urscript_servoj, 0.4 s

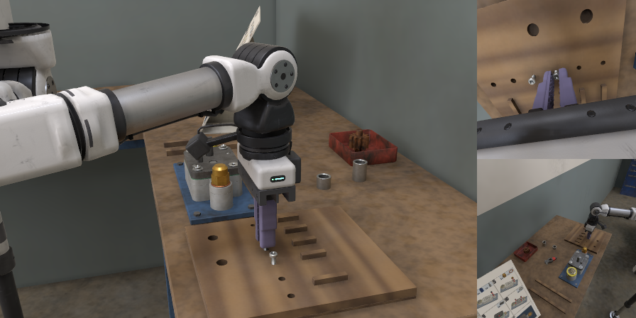R joints 98 94 -83 122 -83 94 -155, 568 -243 39, 0 0 -100, 0 100 0, 10. Torso joints 482. Base. Camera 400 -822 383, 21 91 -36, 97 -24 -3
servoj([1.7037, 1.6438, -1.4462, 2.1232, -1.4408, 1.6386, -2.7104])
rq_move(232)
set_torso([0.482])
set_base([0.000, 0.000, 0.0000])

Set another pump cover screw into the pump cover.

servoj([1.7034, 1.6679, -1.4063, 2.1099, -1.4003, 1.6615, -2.7165])
rq_move(255)
set_base([0.000, 0.000, 0.0001])
